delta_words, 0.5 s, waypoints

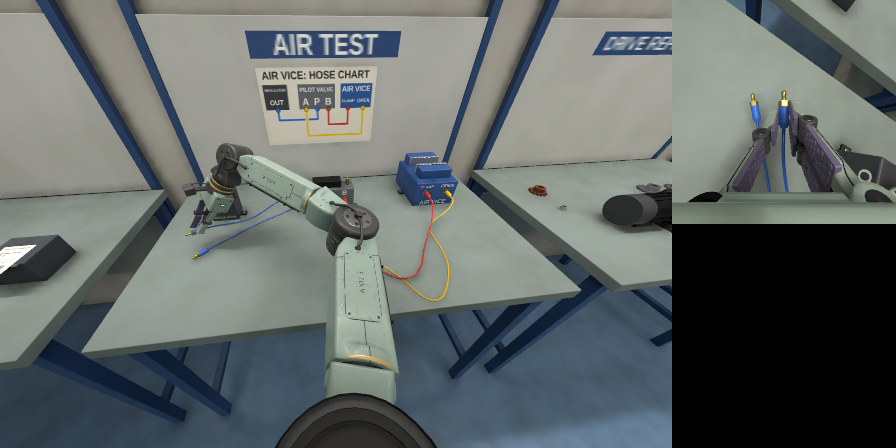R -403 434 507, -60 78 -17, -57 -26 78, 13. Base. Head 11 40. Camera 512, 0 64 77, 100 0 0

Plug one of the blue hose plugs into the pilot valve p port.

R right 71 up 55 away 5 cw 21 close 13 B500500500 E501500
